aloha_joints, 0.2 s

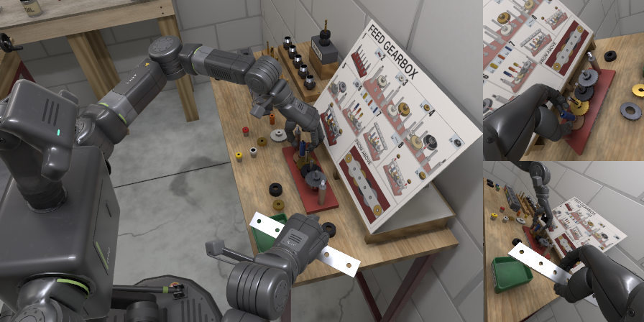R joints 105 59 -81 118 -96 44 -162, 508 -107 138, 25 28 -93, 62 69 37, 26, tips 15 25 124, 24 66 126, 6 67 125, -10 43 56, -22 42 51. L joints 112 50 -95 94 89 -59 16, 591 206 77, 0 0 -100, -87 50 0, 26, tips 15 -26 124, 24 -67 125, 7 -67 125, -10 -40 66, -21 -39 60. Torso joints 184. Base. Camera 404 -448 782, 2 67 -74, 98 -14 -10
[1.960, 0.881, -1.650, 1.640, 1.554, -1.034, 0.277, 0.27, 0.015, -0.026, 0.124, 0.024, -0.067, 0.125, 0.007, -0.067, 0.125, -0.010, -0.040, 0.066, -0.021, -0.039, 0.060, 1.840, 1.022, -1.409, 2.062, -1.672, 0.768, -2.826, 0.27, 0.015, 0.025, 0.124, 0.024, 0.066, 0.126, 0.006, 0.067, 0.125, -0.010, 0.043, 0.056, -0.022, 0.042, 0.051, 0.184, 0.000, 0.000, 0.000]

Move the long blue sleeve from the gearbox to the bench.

[1.960, 0.881, -1.650, 1.640, 1.554, -1.034, 0.278, 0.18, 0.015, -0.030, 0.124, 0.024, -0.062, 0.125, 0.007, -0.063, 0.125, -0.010, -0.040, 0.066, -0.021, -0.039, 0.060, 1.841, 1.022, -1.409, 2.062, -1.672, 0.768, -2.826, 0.12, 0.018, 0.050, 0.116, 0.023, 0.054, 0.123, 0.006, 0.057, 0.122, -0.010, 0.043, 0.056, -0.021, 0.042, 0.051, 0.184, 0.000, 0.000, 0.000]
